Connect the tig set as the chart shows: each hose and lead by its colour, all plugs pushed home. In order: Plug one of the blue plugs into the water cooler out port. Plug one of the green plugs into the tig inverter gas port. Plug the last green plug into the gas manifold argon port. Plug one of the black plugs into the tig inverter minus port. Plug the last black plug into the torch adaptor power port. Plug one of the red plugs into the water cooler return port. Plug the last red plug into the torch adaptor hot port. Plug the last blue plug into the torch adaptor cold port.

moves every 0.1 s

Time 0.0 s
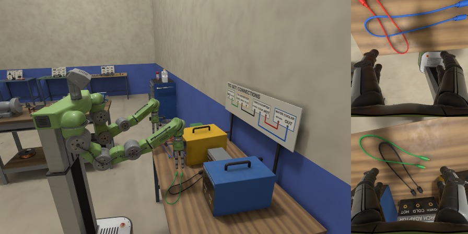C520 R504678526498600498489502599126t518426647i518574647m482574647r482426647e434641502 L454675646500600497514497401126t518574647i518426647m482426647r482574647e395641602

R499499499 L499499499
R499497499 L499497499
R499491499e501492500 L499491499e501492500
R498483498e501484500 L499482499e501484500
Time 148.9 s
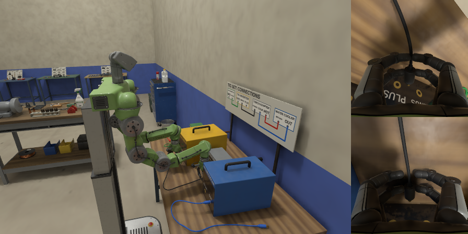C520 R547719529499600498471502596019t518483630i518517630m482519631r482481631e476658496 L498703567498600502424497565000t518511630i518495630m482484629r482518629e421655576

Rt500503500i500495500
Rt500503500i500495500
Rt500503500i500495500
Rt500503500i500495500
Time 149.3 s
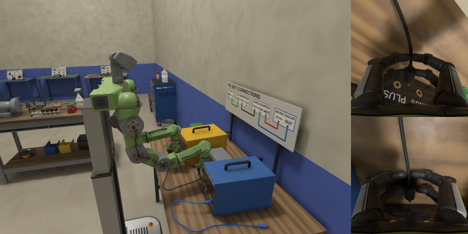C520 R547719529498600498471502596008t518487630i518510631m482520630r482481630e476658496 L498703567498600502424497565000t518511630i518495630m482484629r482518629e421655576

Rt500503500i500495500
Rt500503500i500495500
Rt500503500i500495500
Ri500494499
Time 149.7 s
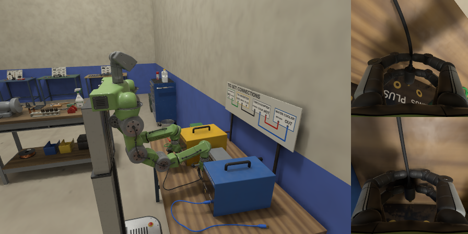C520 R547719529498600498471502596002t518489631i518507632m482520630r482481630e476658496 L498703567498600502424497565000t518511630i518495630m482484629r482518629e421655576

Rt500504499i500494499
Rt500500499i500497498
Rt500508494i500486490m500487494r500513494
Rt500516488i500476480m500477486r500524486
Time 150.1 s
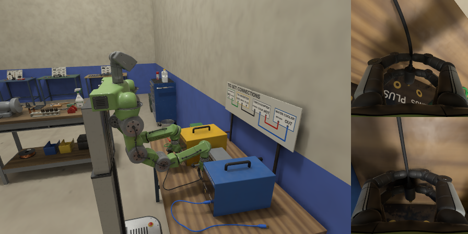C520 R547719529498600498471502596001t518489631i518506631m482518629r482482630e476658496 L498703567498600502424497565000t518511630i518495630m482484629r482518629e421655576

Rt500521484i500470473m500471480r500530479
hold
hold
Ri500471475
R499495501501500500500 L498497502500502500500
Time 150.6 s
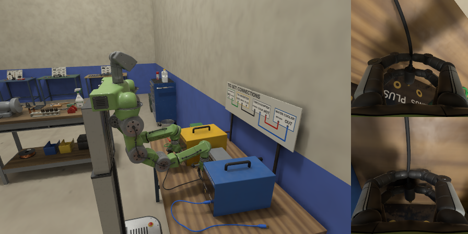C520 R547719529498600498471502596000t518490630i518505630m482517629r482482629e476658496 L498703567498600502424497565000t518511630i518495630m482484629r482518629e421655576

R497485504505501501500 L494492507500506500500
R493476513508502501500 L490489513500510500500
R488474528509503501500 L487491521500515500500
R487475540509503502500 L486497527500518500500
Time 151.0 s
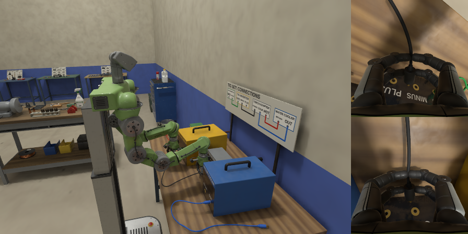C520 R545711536497600507474492596000t518490630i518505630m482517629r482482629e475657496 L495700572498600502434497575000t518511630i518495630m482484629r482518629e418654576

R489478546510504503500 L484506530500521500500
R491485545510504502500 L485511529500521499500
R491497537510504502500 L489511524501517500500
R494505526510503502500 L495507516501512500500
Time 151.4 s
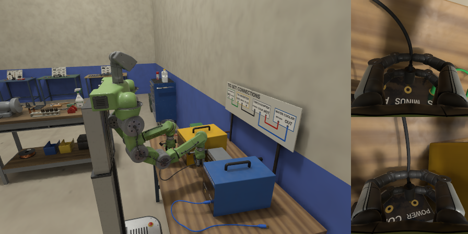C520 R540706556494597522480477595000t518490630i518505630m482517629r482482629e476657500 L488704584499600502459498591000t518511630i518495630m482484629r482518629e413657575

R501507514510501502500 L502504509501507500500
R506505505508500501500 L505503504
R506503501505501501500 L504501502
L501500501
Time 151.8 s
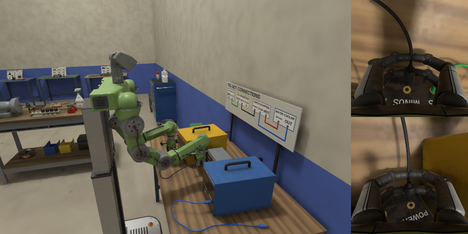C520 R542707559493595531481468593000t518490630i518505630m482516629r482482629e477658500 L490705586499600502463498593000t518511630i518495630m482484629r482518629e415659575

R500500500501500500500
hold
hold
hold
hold
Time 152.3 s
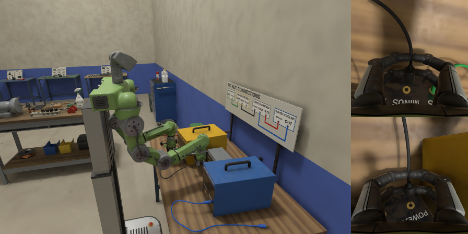C520 R542708559492595532481468593000t518490630i518505630m482516629r482482629e477658500 L490705587499600503463497593000t518511630i518495630m482484629r482518629e415659575

hold
R500499498
hold
hold
hold
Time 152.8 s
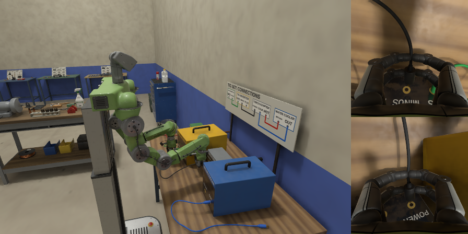C520 R542708559492595532481468593000t518490630i518505630m482516629r482482629e477658499 L490705587499600503463497593000t518511630i518495630m482484629r482518629e415659575

R502500500500500501500 L504500500
R505500501500499503500 L509501501500500501500
R507500502499499504500 L512502501500499501500
R507499502499499504500 L511501501499499501500
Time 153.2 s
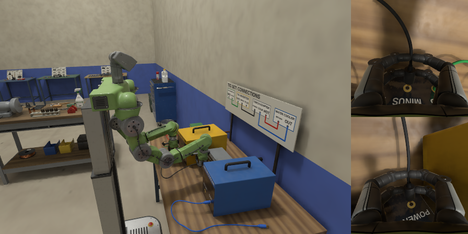C520 R544708559489594531482467593000t518490630i518505630m482516629r482482629e481656501 L493706587498600502463497593000t518511630i518495630m482484629r482518629e418659576

R505499501 L508500501
R504499501 L504499501
R503499500 L502499500
R503498500 L502499500
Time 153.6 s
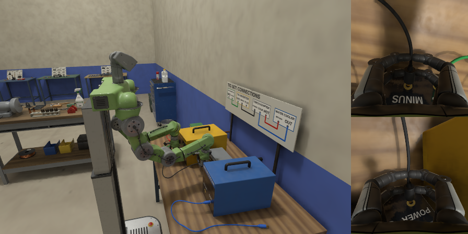C520 R546708560487594530482468593000t518490630i518505630m482516629r482482629e484654502 L496706588498600501462498593000t518511630i518495630m482484629r482518629e421659576

R504499500 L504499500
R505500501 L505499501
R504499500 L504499501
hold
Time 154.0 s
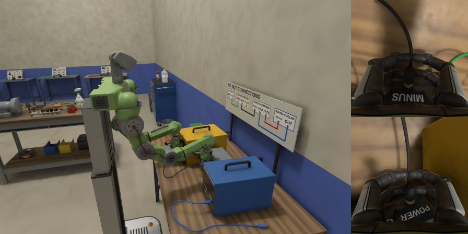C520 R548708561487594530482468593000t518490630i518505630m482517629r482483629e485653503 L497706588497600501462498593000t518511630i518495630m482484629r482518629e423659577

hold
hold
R504500500 L503499501
R507500500 L506499502
R509499500 L509499503
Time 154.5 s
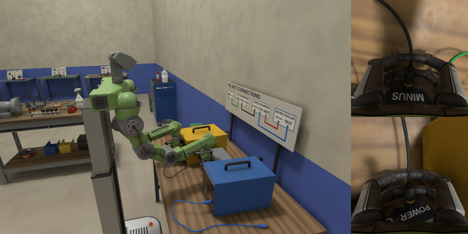C520 R549708561487594530481468593000t518490630i518505630m482517629r482483629e487652504 L498706588498600502463498593000t518511630i518495630m482484629r482518629e424659577

R510500501 L510500503
R510500501 L510499503
R512499501 L511499504
L510500503m500528481
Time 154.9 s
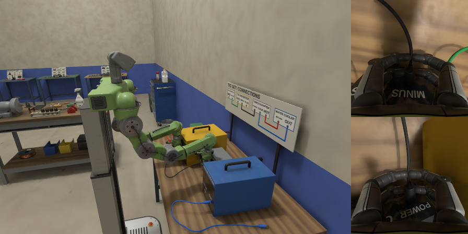C520 R551708561487594530482467593000t518490630i518505630m482517629r482482629e489651505 L500706589498600502463498593000t518511630i518495630m482484629r482518629e427659578

R508500500 L508499502
R505500499 L505499502
R502500499 L502499501
R500500498m500472481 L500499500
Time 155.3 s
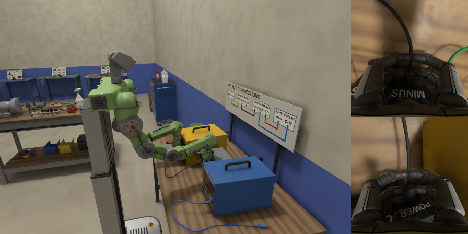C520 R551708561487594530482467593000t518490630i518505630m482517629r482483629e489651504 L500706589498600502463498593000t518511630i518495630m482484629r482518629e427659577

R498500498 L499500500
L499500500
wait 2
L499499499
hold
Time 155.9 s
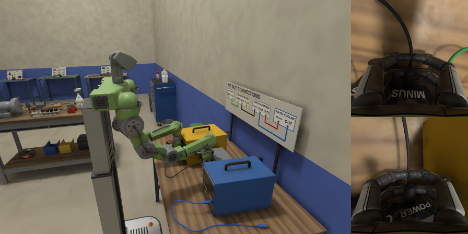C520 R551708561487594531482467593000t518490630i518505630m482517629r482483629e488651504 L500706589498600502462498593000t518511630i518495630m482484629r482518629e426658577

hold
hold
Rt500518486i500473477m500474482r500528481 Lt500483487i500527478m500526482r500473482
Rt500507493i500487489m500484491r500517490 Lt500493494i500513489m500516491r500483491
Rt500491500i500510499m500501499r500500499 Lt500508499i500490499m500499499r500500499
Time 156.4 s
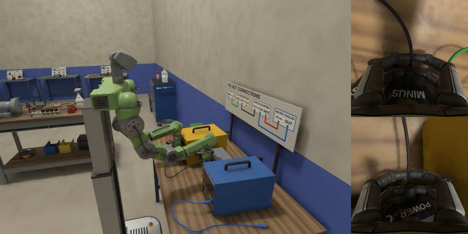C520 R551708561487594530482468593001t518489630i518506630m482517629r482483629e488651504 L500706589498600502462498593000t518512629i518495629m482484629r482518629e426658577

Rt500484500i500521500m500510501r500491501 Lt500515501i500478501m500490501r500509501
Rt500483501i500523501m500511502r500489501 Lt500517503i500476502m500488502r500510501
Rt500490501i500516501m500510502r500490501 Lt500510502m500489502r500509502
Rt500497500i500506501m500504501r500496501 Li500494500m500496501r500503501
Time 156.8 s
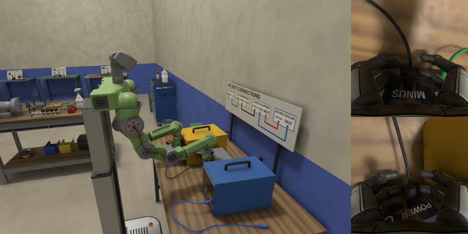C520 R550708561487594530482468593039t518472631i518527630m482528631r482473630e487652504 L500706589498600502462498593039t518528631i518472630m482472631r482528631e426658577

Ri500501500m500499500
Rt500501500m500498500r500501500 Lt500499500i500501500m500501500
Lm500501500
R497495499499500500500 L497495499
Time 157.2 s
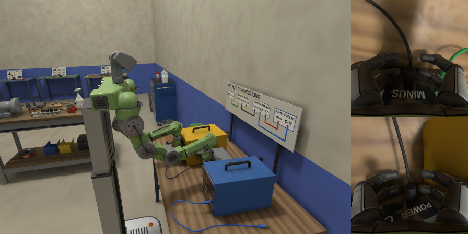C520 R550708561487594530482468593038t518473631i518527631m482527631r482473631e488652504 L500706589498600502462498593038t518527631i518473630m482473631r482527631e426658577

R493485497496501499500 L493484498501502500500
R484476491493503499500t500504500i500496500m500496500r500504500 L488472496501508499500
R472471481492508500500t500504498i500494498m500493498r500506498 L481463494500519499500
R461473472491514501500t500500499i500499500m500499500r500501500 L475465492500530500500t500496500i500504500m500504500r500496500
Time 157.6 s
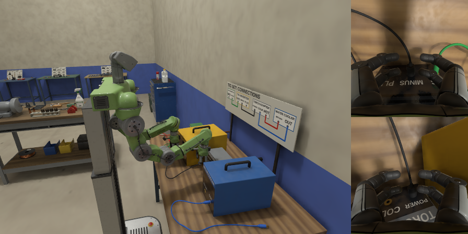C520 R543699555490597522490477597031t518477630i518523630m482522630r482477630e482652502 L494694587500600502480498598038t518527631i518473630m482473631r482527631e422655576

R454481468490518501500t500500499i500497499m500497499r500503499 L476475492500537500500t500496498i500506498m500507497r500493497
R450489469490520502500t500507497i500487495m500487494r500513495e478506491 L479486492500540500500t501500500i500501500m500501500r500499500e482489497
R448494472491521502500t500502501i500499501m500500501r500500501 L481493492500541501500t500500499i500503499m500503499r500497499
R446495475491522501500m500504502r500497502 L482497493500540501500t500493497i500513495m500513495r500487495
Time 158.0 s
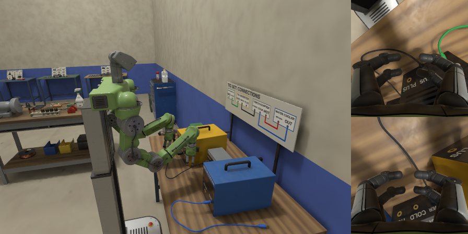C520 R522694541495599512519489598023t518479629i518518629m482517629r482482629e465658495 L484688584501600503537497593031t518524630i518477629m482478630r482523630e414651575

R445496476491521501500 L483500493500538500500t500498501i500501501m500500501r500500501
R446495477491520500500 L484500494500533500500t500500501i500497502r500503502
R449495478491519500500 L488500496500523501500t500503502
R457495481493516500500 L493499497500513501500
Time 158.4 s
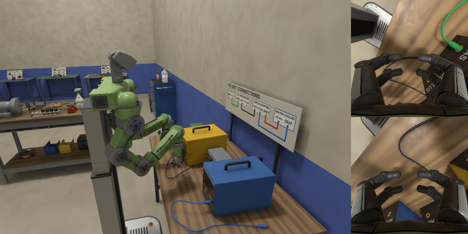C520 R501691530498600502546499589029t518477631i518522631m482523631r482477631e447657484 L478688583502600502571497570029t518523631i518478630m482478631r482522631e408652575

R471498486496511500500 L497500498500506500500
R484500491498506501500
R493500495499503501500
R497500498
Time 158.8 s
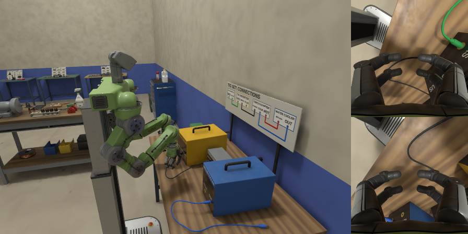C520 R495691526498600500553501585029t518477631i518522631m482523631r482477631e441654479 L477688582502600502574497568030t518523631i518477630m482477631r482523631e407653575

R498500500
L499499500
hold
hold
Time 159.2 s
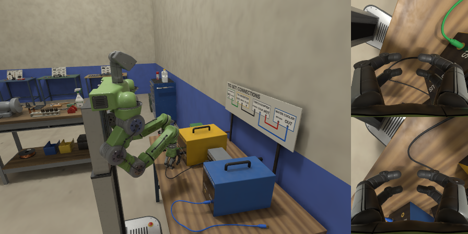C520 R495691527498600499553502585029t518477631i518522631m482523631r482477631e441654479 L477688582502600502573497568030t518523631i518477630m482477631r482523631e407652575

B501501501
B501507504
B502515509
B503525516
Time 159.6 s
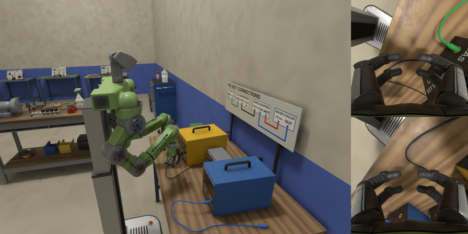C520 R495691531498600500551501586029t518477631i518522631m482523631r482477631e441654482 L476688586502600502572497569030t518523631i518477630m482477631r482523631e407652577

B505533522
B505541526
B506548530
B506554535
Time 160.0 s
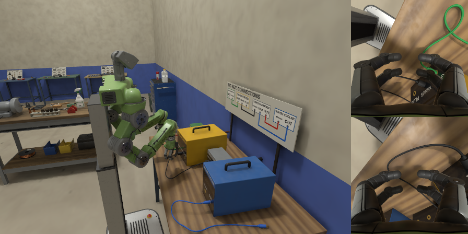C520 R492691557498600499544502590029t518477631i518522631m482523631r482477631e443654501 L469688611502600502566497575030t518523631i518477630m482477631r482523631e401652593

B507559538
B507563540
B507565542
B507566543
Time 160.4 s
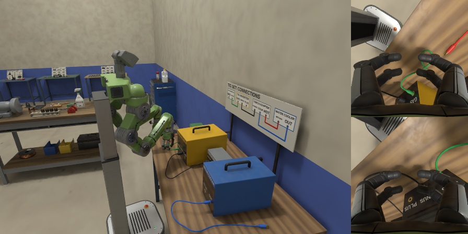C520 R484691593498600499533502594029t518477631i518522631m482523631r482477631e441654530 L454688643502600502557497582030t518523631i518477630m482477631r482523631e389652617

B507565542
B507564541
B506561539
B506556536
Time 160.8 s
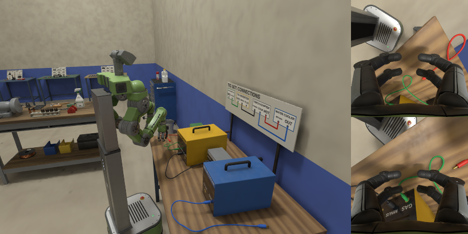C520 R471691627498600498522502598029t518477631i518522631m482523631r482477631e437654561 L436688674501600502547497588030t518523631i518477630m482477631r482523631e374652641

B506551533
B505545529
B504537524
B504529519
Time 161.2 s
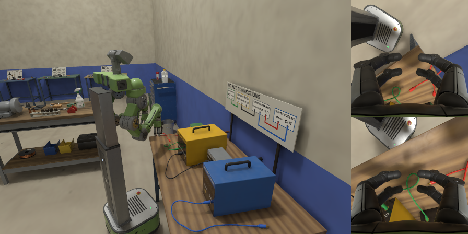C520 R461691648498600498515502599029t518477631i518522631m482523631r482477631e431654582 L423688692501600502540498591030t518523631i518477630m482477631r482523631e362652656

B503520513
B502511507
R501500497
hold
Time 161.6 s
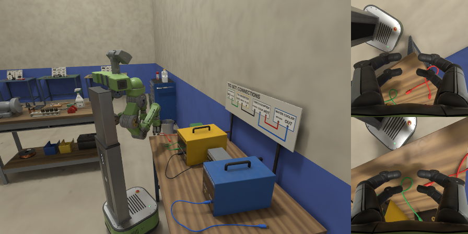C520 R458691654498600498512502599029t518477631i518522631m482523631r482477631e429654588 L418688698501600502538497592030t518523631i518477630m482477631r482523631e358652661

hold
hold
hold
hold
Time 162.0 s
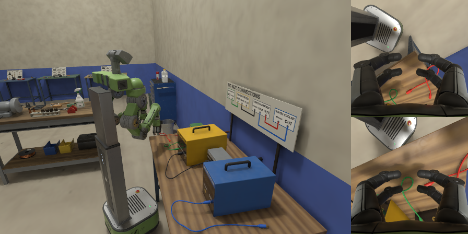C520 R458691654498600498512502599029t518477631i518522631m482523631r482477631e429654588 L419688697501600503538497592030t518523631i518477630m482477631r482523631e358652661

R508501509500501500500
R518502518500502500500
R528504528500503500500e515496531
R535506535500504500500e519492537
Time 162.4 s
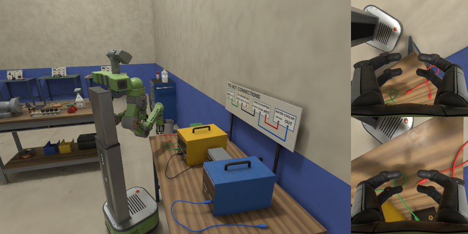C520 R466692663498600498515502599029t518477631i518522631m482523631r482477631e433654596 L418688697501600503538497592030t518523631i518477630m482477631r482523631e358652661

R540507540501505500500e523493541
R541508541501505500500e526497542
R541508541501505499500e528498542
R541510541501505499500
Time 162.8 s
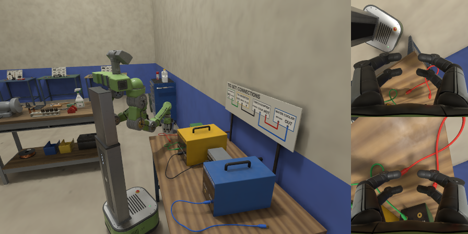C520 R483697680497600497522504597029t518477631i518522631m482523631r482477631e444651615 L419688698501600503538497592030t518523631i518477630m482477631r482523631e358653661

R540511540502505499500
R538513539502505499500
R533518535502504498500
R527521530502503498500
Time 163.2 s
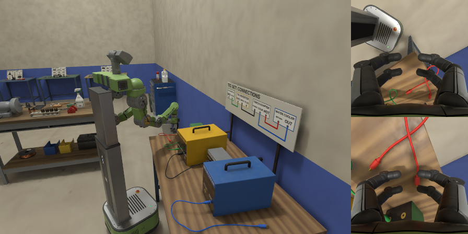C520 R498704696497600497528504596029t518477631i518523631m482523631r482477631e455648631 L419688698501600503538497592030t518523631i518477630m482477631r482523631e358653661

R517519518502502499500
R508514508
R502509501
R501504500
